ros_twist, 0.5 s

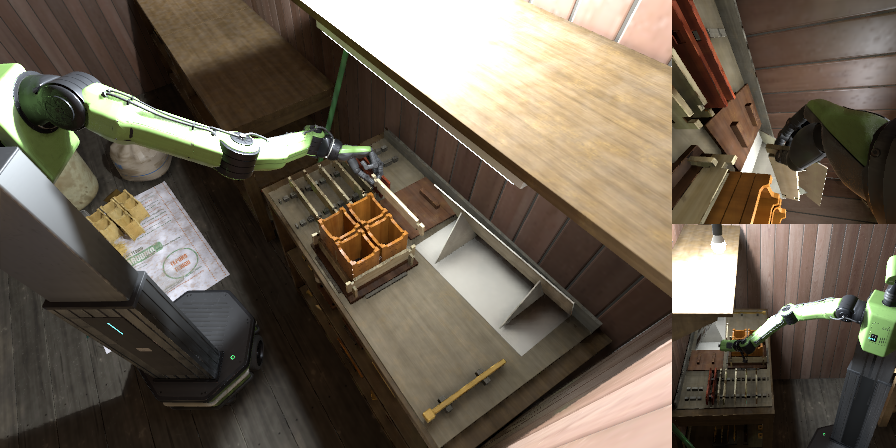R 211 -796 185, -57 -50 -65, 55 -82 15, 3, tips 15 38 124, 24 56 125, 6 57 125, -10 38 59. Base. Camera -609 -766 1054, 60 7 -80, 2 -100 -8

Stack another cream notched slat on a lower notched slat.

twist: {linear: {x: 0.001, y: -0.001, z: -0.020}, angular: {x: 0.00, y: 0.00, z: 0.00}}
gripper: {position: 0.000}
thumb: {thumb_x: 0.000, thumb_y: 0.000, thumb_z: 0.000}
index: {index_x: 0.000, index_y: 0.000, index_z: 0.000}
middle: {middle_x: 0.000, middle_y: 0.000, middle_z: 0.000}
ring: {ring_x: 0.000, ring_y: 0.000, ring_z: 0.000}
cmd_vel: {linear: {x: 0.000, y: 0.000}, angular: {z: 0.000}}
